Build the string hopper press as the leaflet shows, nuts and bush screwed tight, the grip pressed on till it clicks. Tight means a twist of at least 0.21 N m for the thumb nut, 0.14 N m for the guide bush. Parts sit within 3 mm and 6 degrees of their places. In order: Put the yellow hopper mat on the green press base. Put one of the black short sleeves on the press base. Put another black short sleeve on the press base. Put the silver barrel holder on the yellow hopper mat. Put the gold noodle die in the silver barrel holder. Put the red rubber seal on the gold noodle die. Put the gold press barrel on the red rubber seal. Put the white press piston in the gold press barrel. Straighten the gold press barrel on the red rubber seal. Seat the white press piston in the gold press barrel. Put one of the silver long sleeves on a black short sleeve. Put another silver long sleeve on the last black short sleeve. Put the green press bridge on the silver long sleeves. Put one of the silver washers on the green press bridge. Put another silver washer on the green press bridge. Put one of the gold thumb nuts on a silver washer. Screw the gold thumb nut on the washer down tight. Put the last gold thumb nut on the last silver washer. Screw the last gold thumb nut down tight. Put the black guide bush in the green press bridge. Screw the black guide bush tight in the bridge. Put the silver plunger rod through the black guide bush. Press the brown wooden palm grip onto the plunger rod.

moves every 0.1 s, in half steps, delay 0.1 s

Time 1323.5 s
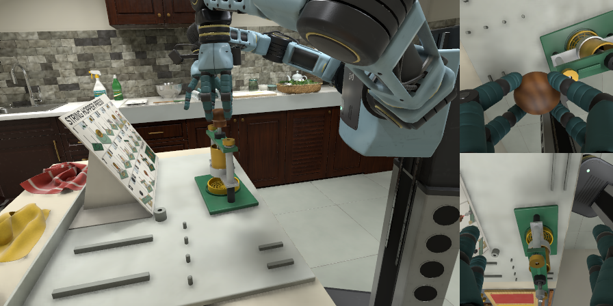C520 R482533462505597477598500520112t518434631i519566631m481566631r481434631e545493514 L494526389501600500504500600023t520518629i519478630m481483630r481523630e534488327

L497494592e469474573
L497494592
L499496592
L500500587
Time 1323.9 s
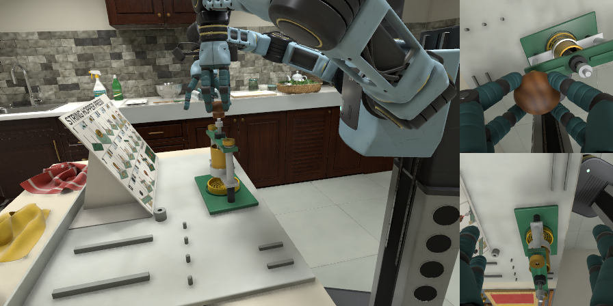C520 R482533462505597477598500520112t518434631i519566631m481566631r481434631e545493514 L493524404502600500504500600023t520518629i519478630m481482630r481523630e529484339

L499506577
L498510561
L498514538
L501518518
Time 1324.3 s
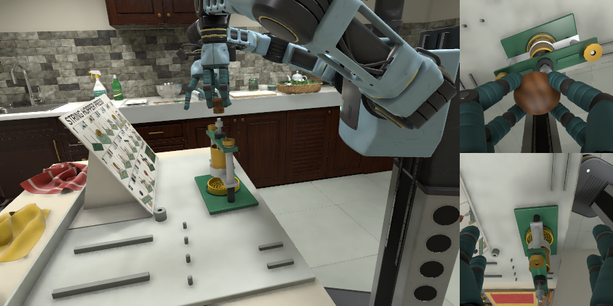C520 R482533463505597477598500520112t518434631i519566631m481566631r481434631e545493514 L492525419502600500504500600023t520518629i519478630m481482630r481523630e524482352

L502514506
hold
hold
hold
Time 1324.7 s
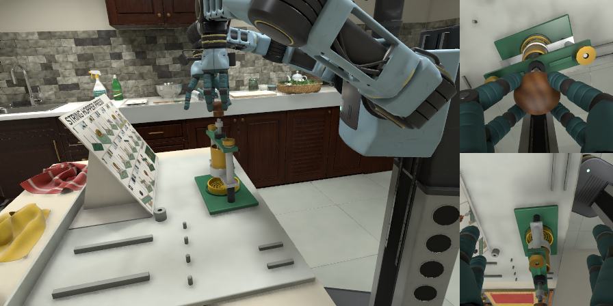C520 R482533462505597477598500520112t518434631i519566631m481566631r481434631e545493514 L492527420501600500504500600023t520518629i519478630m481482630r481523630e524483352

hold
Lt498489496i501527488m501519492r501471487
hold
L503500497
Li501527488m501519492r501471487
Li501527488m501519492r501471487
Li501527488m501519493r501471487
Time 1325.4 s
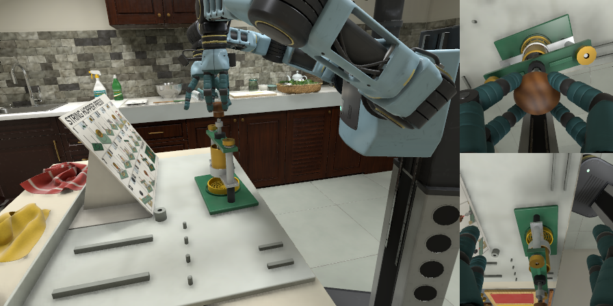C520 R482533463505597477598500520112t518434631i519566631m481566631r481434631e545493514 L492528420501600500504500600023t520518629i519478630m481482630r481523630e524483352

Li501527488m501519493r501471487
Li501527488m501519493r501471487
Li501527488m501519492r501471487
L502502499i501527488m501519492r501471487
L502504499i501527488m501519492r501471487
L502506499i501527488m502519492r501471487
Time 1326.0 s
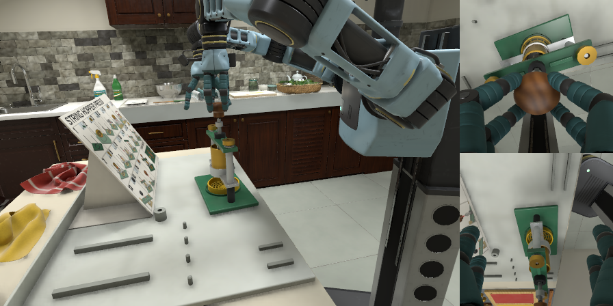C520 R482533463505597477598500520112t518434631i519566631m481566631r481434631e545493514 L492528420501600500504500600023t520518629i519478630m481482630r481523630e524483352

L502506499i501527488m502519492r501471487
L502508499t498490497i502527488m502519492r502471487
L500508500i502527488m502519492r502471487
L500508500i502527488m502519492r502471487
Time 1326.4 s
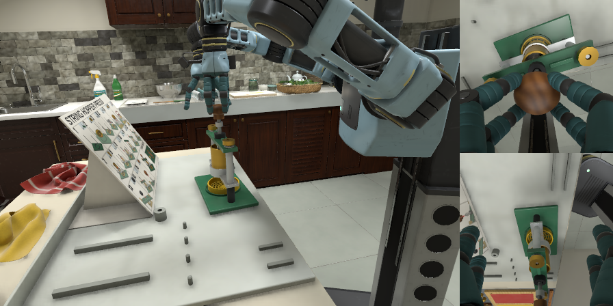C520 R482533463505597477598500520112t518434631i519566631m481566631r481434631e545493514 L492529420501600500504500600023t520518630i519478630m481482630r481523630e524483351

L500506500t498489496i502527487m502519492r502471487
L502506499i502527487m502519492r502471486
L504506499i502527487m502519492r502471486
L504506499i502527487m502519492r502471486
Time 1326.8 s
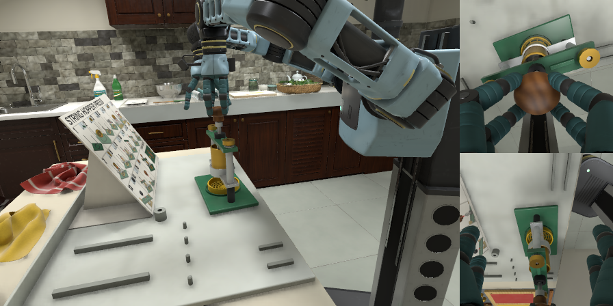C520 R482533463505597477598500520112t518434631i519566631m481566631r481434631e545493514 L492531420501600500504500600023t520518630i519478630m481482630r481523630e523484351

L504506499i502527487m502519492r502471487
Li502527487m502519492r502471487
Li502527487m502519492r502471486
Li502527487m502519492r502471486
Li502527487m502519492r502471486
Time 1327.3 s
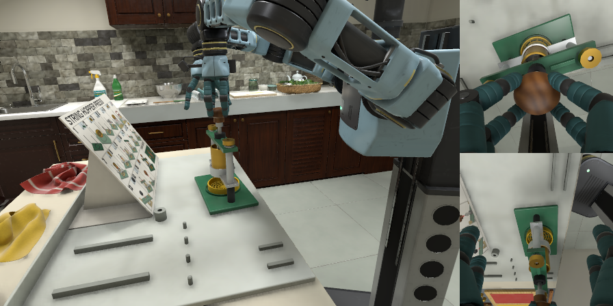C520 R482533463505597477598500520112t518434631i519566631m481566631r481434631e545493514 L492531420501600501504499600023t520518630i519478630m481482630r481523630e523484351

Li502527487m502519492r502471486
L502502499i502527487m502519492r502471486
L502504499t498484494i502535481m502526487r502464481
L502506499t498483493i502537479m502528485r502463479
L502508499i502536480m502528486r502462479
L502508499i502536480m502528486r502462479
L502510499i502536480m502528486r502462479
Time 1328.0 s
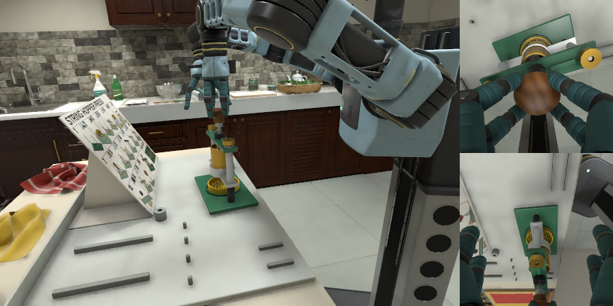C520 R482533463505597477598500520112t518434631i519566631m481566631r481434631e545493514 L492532420501600501504499600023t520518629i519479630m481483630r481523630e523484351

Lt498483493i502536480m502528486r502462479
Li502536480m502528486r502462479
Li502536480m502528486r502462479
Li502536480m502528486r502462479
Li502536480m502528486r502462479
L502512499i502536480m502528486r502462479
Li502536479m502528486r502462478
L502510499i502536479m502527486r502462478
Li502536479m502527486r502462478
L499510498i502536479m502527486r502462478
Li502536479m502527486r502462478
Li502536479m502527486r502462478
Li502536479m502527486r502462478
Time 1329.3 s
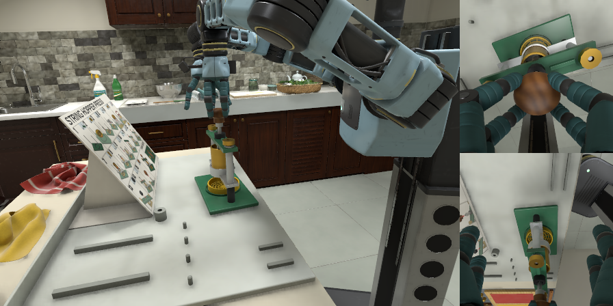C520 R482533463505597477598500520112t518434631i519566631m481566631r481434631e545493514 L492532420501600501504499600023t520518629i519479630m481483629r481523630e523484351

Li502536479m502527486r502462478
Li502536479m502527486r502462478
L500500500t498484494i502535481m502526488r502463480
L502502499t498486495i502533483m502524489r502465482
L502504499t498487495i502531484m503522490r502467483
L504502499t498488496i502530485m503521491r502468484
L504500499i502529485m503520491r502469484
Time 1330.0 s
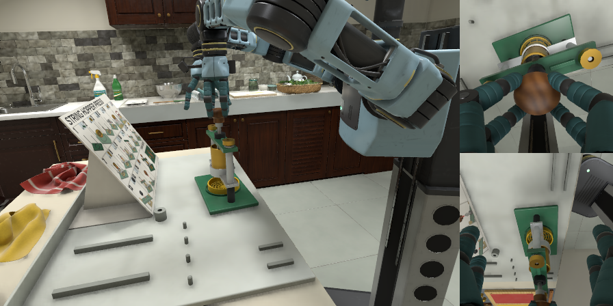C520 R482533463505597477598500520112t518434631i519566631m481566631r481434631e545493514 L492532420501600500504500600023t520518630i519479630m481483630r481523630e523484351

L502496499t498489496i502529486m503519492r502469485
L502494499i503528486m503519492r502470485
L502492499i503528487m503518493r503470486
L504490499i503528487m503518493r503470486
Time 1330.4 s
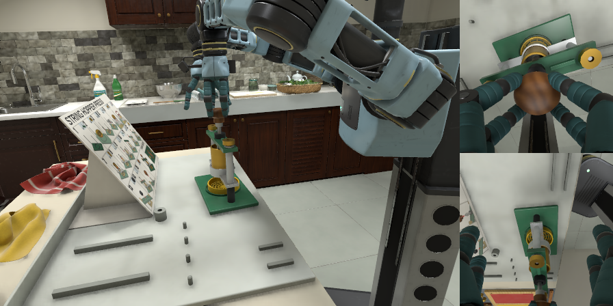C520 R482533463505597477598500520112t518434631i519566631m481566631r481434631e545493514 L492531420501600500504500600023t520518630i519479630m481483630r481523630e523484351

Lt498489497i503528487m503518493r503470486
Li503528487m503518493r503470486
Li503528487m503518493r503470486
Li503528487m503518493r503470486
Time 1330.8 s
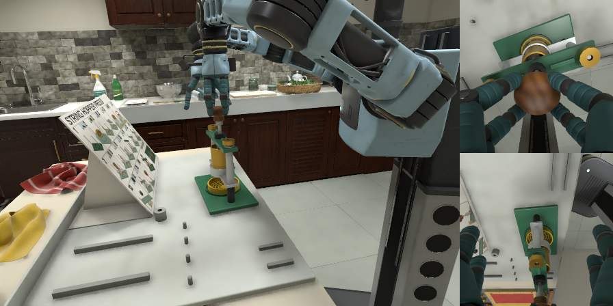C520 R482533463505597477598500520112t518434631i519566631m481566631r481434631e545493514 L492530420501600500504500600023t520518630i519479630m481482630r481523630e523484351

Li503528487m503518493r503470486
Li503528487m503518493r503470486
Li503527487m503518493r503471486
Li503527487m503518493r503471486
Li503527487m503518493r503471486
Li503527487m503518493r503471486
L502500499i503527487m503518493r503471486
L502502499i503527487m503518493r503471486
L502504499i503527487m503518493r503471486
L504504499i503527487m503518493r503471486
L504504499i503527487m503518493r503471486
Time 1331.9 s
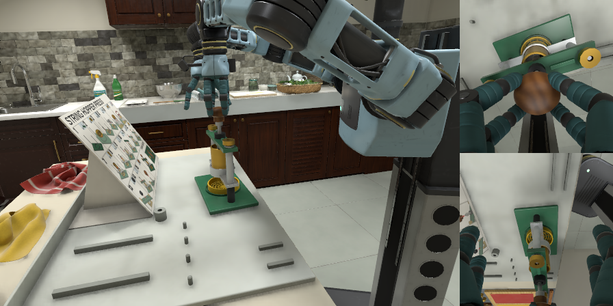C520 R482533463505597477598500520112t518434631i519566631m481566631r481434631e545493514 L492531420501600500504500600023t520518630i519479630m481482630r481523630e523484351

L504504499i503527487m503518493r503471486
L502504499i503527487m503518493r503471486
L502506499t498489496i503527487m503518493r503471486
Li503527487m503518493r503471486
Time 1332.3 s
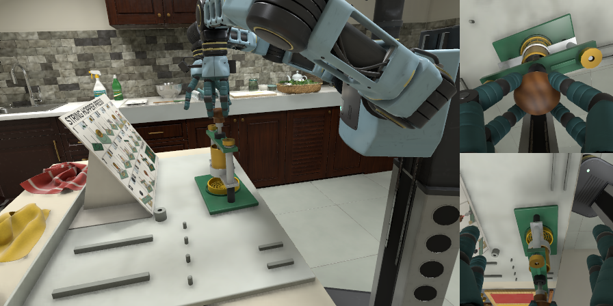C520 R482533463505597477598500520112t518434631i519566631m481566631r481434631e545493514 L492531420501600500504499600023t520518630i519479630m481483630r481523630e523484351

L502498499i503527487m503518493r503471486
Li503528487m503518493r503471486
Li503528487m503518493r503471486
Li503528487m503518493r503471486
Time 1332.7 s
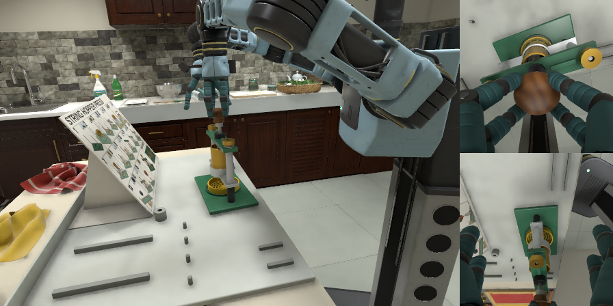C520 R482533463505597477598500520112t518434631i519566631m481566631r481434631e545493514 L492531420501600500504500600023t519518630i519478630m481482630r481523630e523484351

Li503528487m503518493r503471486
Li503528487m503518493r503471486
Lt499492497i503521491m503513495r503477491
L502500499t499497499i501508498m501505499r501492498
Lt500501500i500499500m500499500r500501500
Lt500503500i500497500m500497500r500503500
Lt500505500i500495500m500495500r500505500
Lt499520500i500483500m500480500r500517500
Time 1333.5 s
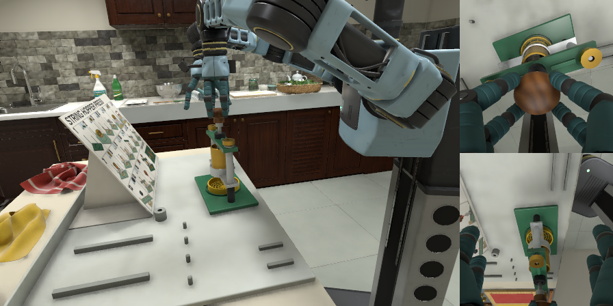C520 R482533463505597477598500520112t518434631i519566631m481566631r481434631e545493514 L492531420501600500504500600029t520521630i519475630m481479630r481526630e523484351

Lt499530500i500472500m500470500r500527500
Lt499522500i500481500m500477500r500519500
Lt499509500i500492500m500489500r500507500
hold
